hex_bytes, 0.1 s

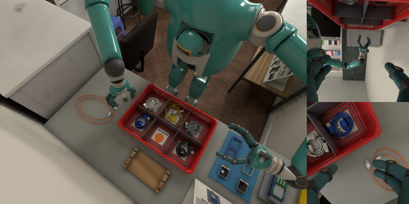R -156 674 347, -6 100 -6, -87 -8 -49, 70, tips 0 -50 145, 12 35 136, -12 39 141. L 274 603 138, -83 8 55, -55 0 -83, 110, tips 0 64 145, 12 -63 146, -12 -63 147. Base. Camera 1620, -1 89 45, 100 1 0

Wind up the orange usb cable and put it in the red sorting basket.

72C89087D7E980771295E8008257D28007D28038007DC80380080080080080080020B800800800800800800800800800800800800
